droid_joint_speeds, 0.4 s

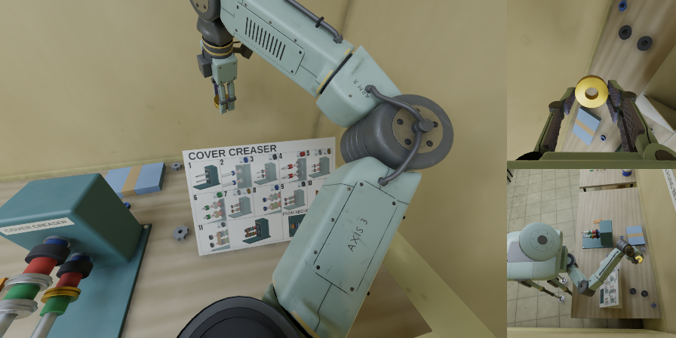R joints 59 121 -61 90 104 -93 -69, 769 -30 341, 50 2 -87, -81 -34 -47, 53. Torso joints 617. Base. Head -12 40. Camera 240 -18 506, 75 -15 -65, -20 -98 0

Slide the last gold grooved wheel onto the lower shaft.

[0.01, 0.00, 0.00, 0.01, 0.00, 0.00, 0.00, 0.66, 0.000, -0.211, 0.035, 0.064, 0.00, 0.00]
